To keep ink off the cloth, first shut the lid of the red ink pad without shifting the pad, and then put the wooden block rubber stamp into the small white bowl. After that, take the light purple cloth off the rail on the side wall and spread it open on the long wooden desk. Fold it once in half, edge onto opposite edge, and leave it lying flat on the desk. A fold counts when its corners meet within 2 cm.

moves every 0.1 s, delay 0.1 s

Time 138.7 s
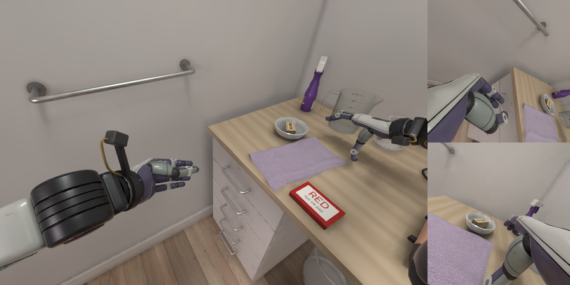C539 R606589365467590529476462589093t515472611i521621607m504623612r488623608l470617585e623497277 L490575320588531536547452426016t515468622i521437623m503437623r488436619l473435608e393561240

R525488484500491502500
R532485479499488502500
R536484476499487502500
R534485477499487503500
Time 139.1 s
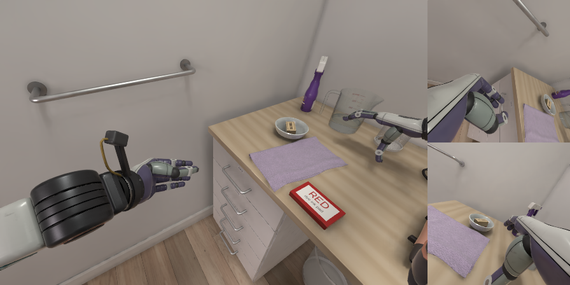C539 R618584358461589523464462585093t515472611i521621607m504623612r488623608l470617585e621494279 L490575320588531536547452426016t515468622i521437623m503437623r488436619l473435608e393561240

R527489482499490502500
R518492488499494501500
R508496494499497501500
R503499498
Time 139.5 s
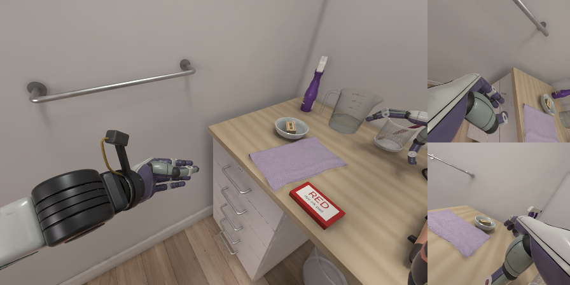C539 R628579350456588516454462580093t515472611i521621607m504623612r488623608l470617585e621496280 L490575320588531535547452426016t515468622i521437623m503437623r488436619l473435608e393561240

hold
R499499500
hold
L500501499t500501500i500498500m501499500r500499500l500498500
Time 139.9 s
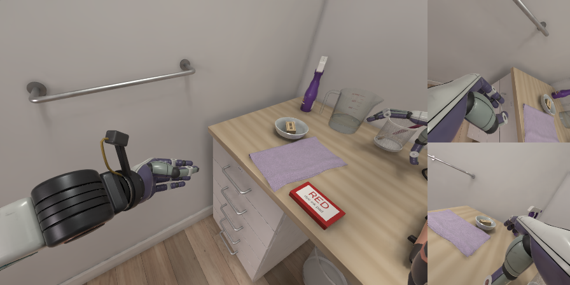C539 R628579350456588516454462580093t515472611i521621607m504623612r488623608l470617585e621497280 L490575320588531536547452426016t515468622i521437623m503437623r488436619l473435608e393561240

R500500500 L503507499501500499500
L505515498501500498500r500499500
L508525498501500497500t500503500i500497500m500497500r500496500l500498500e508520493
L511532497502500497500t500501500i500499500m500499500r500499500e511526491
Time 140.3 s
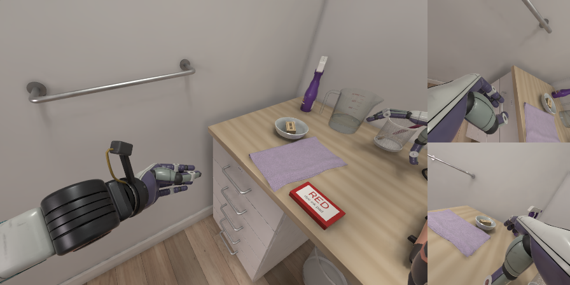C539 R628579350456588516454462580093t515472611i521621607m504623612r488623608l470617585e621497280 L492579320589529536546452425018t515469622i521435623m504436623r488435619l473433608e394564239

L513535497502500497500t500504500i500496500m500496500r500496500l500497500e513531489
L513536497502500496500t500501500i499500500m500499500r500499500l499497500e514531488
L512536497503500496500t500504500i500496500m500496500r500496500l500496500e515529486
L512536496503500496500t500501500i500499500m500499500r500499500l499498500e516528485
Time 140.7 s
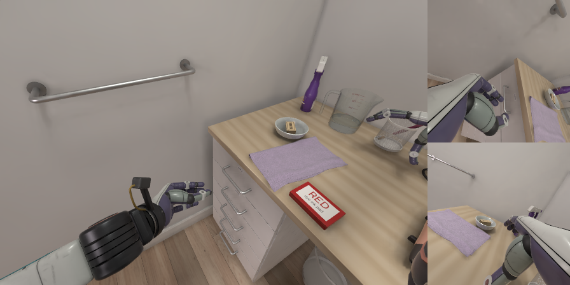C539 R628579350456588516454462580093t515472611i521621607m504623612r488623608l470617585e621497280 L497595319590523536543452424024t515472622i521433623m504432623r487432619l472430608e399577234

L512535496502500496500t500504500i500496500m500496500r500496500l500497500e519530483
L512536497502499497500t501500500i500500499m500501500r500501500l500501500e524533479
L512536498502499497500t500503500i500497500m500497500r500497500l500498500e525530479
L512534497502500496500t500501500i500499500m499500500r500500501l500499500
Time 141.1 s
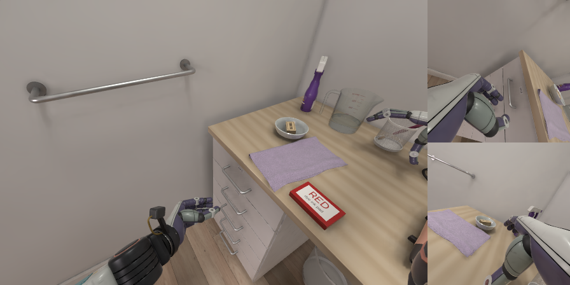C539 R628579350456588516454462580093t515472611i521621607m504623612r488623608l470617585e621497280 L503611317591517537541453422029t515474622i521430623m504430623r487430619l472428608e408590226

L509527497501500497500t500504500i500496500m500496500r500496500l500496500
L506519498501500498500t500507500i500494500m500494500r500494500l500493499
L503509499t500509500i500492500m500491500r500491500l500492499
hold
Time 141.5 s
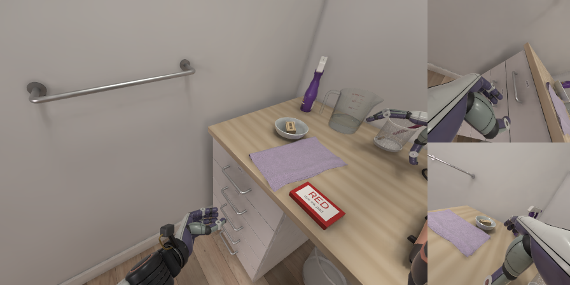C539 R628579350456588516454462580093t515472611i521621607m504623612r488623608l470617585e621497280 L506622317592512537538452421040t515480622i521425623m504425623r487424620l472422607e416599220

L500500500
hold
hold
hold
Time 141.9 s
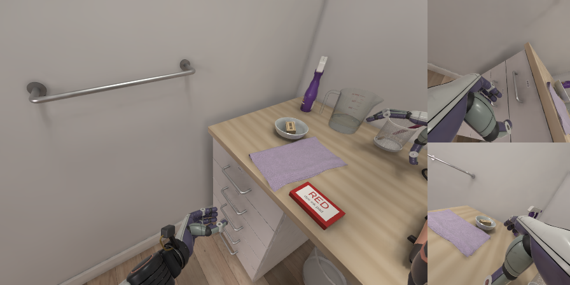C539 R628579350456588516454462580093t515472611i521621607m504623612r488623608l470617585e621497280 L506622317592512537539453421049t515485622i521421623m504420623r487419620l472419606e417599220

hold
hold
R501499499
L500499500
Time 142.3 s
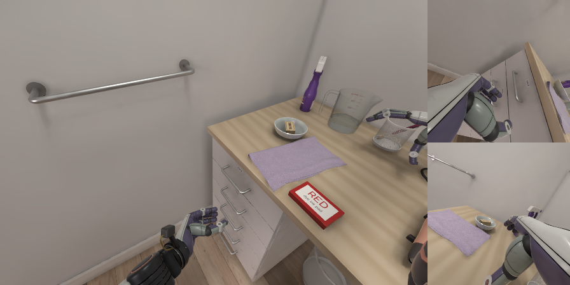C539 R628579350456588516454462580093t515472611i521621607m504623612r488623608l470617585e621497280 L506622317592512537539453421049t515485622i521421623m504420623r487419620l472419606e417599220

R499500501 L499499500
hold
R499499500
R500499500
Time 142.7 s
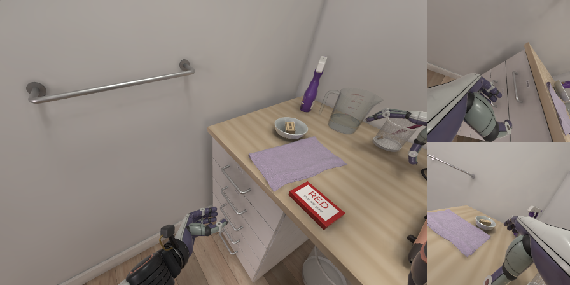C539 R628580350456588516454462580093t515472611i521621607m504623612r488623608l470617585e621497280 L506622317592512538539453421049t515485622i521421623m504420623r487419620l472419606e417599220

hold
R501500498
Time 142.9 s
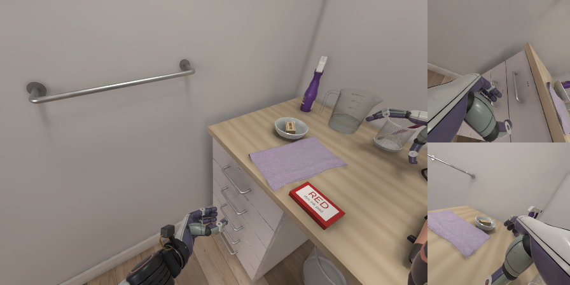C539 R628579351456588516454462580093t515472611i521621607m504623612r488623608l470617585e621497280 L506622317592512538539453421049t515485622i521421623m504420623r487419620l472419606e417599220

hold
hold
R500499500
hold
L500500500
R500500500
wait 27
R500499499
L500500500
L499500500
hold
hold
hold
hold
hold
hold
hold
hold
hold
hold
hold
hold
hold
hold
hold
hold
L501499499
R501500499
R501500500
hold
hold
hold
hold
hold
hold
hold
hold
hold
hold
hold
hold
hold
hold
hold
hold
hold
R500499499
L500500500
R498499501 L500500500
hold
hold
hold
hold
hold
hold
hold
hold
hold
hold
hold
hold
hold
L501499499
hold
R500500500
R500500500
hold
hold
hold
hold
L499500499
hold
hold
hold
hold
hold
hold
hold
hold
hold
hold
hold
hold
R500500501 L500500500
R499500501 L499499500
hold
R500499500
hold
hold
hold
hold
hold
hold
hold
hold
hold
hold
hold
hold
L501500499
hold
hold
hold
hold
hold
hold
L500499500
done
